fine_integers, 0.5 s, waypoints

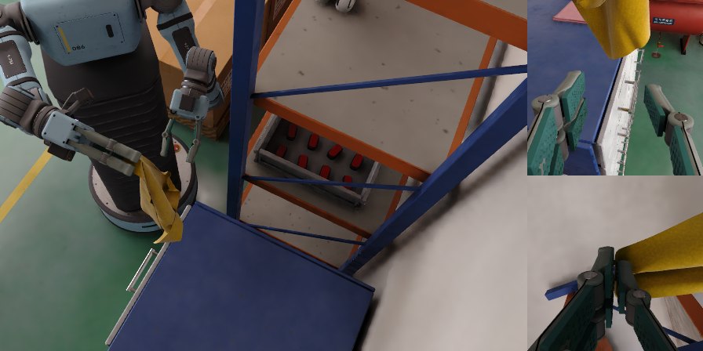R 616 25 1575, 69 72 -5, -28 21 -94, 2. L 489 128 1307, 78 -49 -39, -53 -85 0, 53. Camera 1025 68 2367, -36 21 -91, 33 94 8
61607,2481,157478,-13831,8610,-3115,163,48854,12758,130693,23023,-6625,15188,5290

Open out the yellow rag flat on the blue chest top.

60106,1039,155987,-14572,7000,-1440,0,48080,12437,130750,21727,-8145,14680,4991
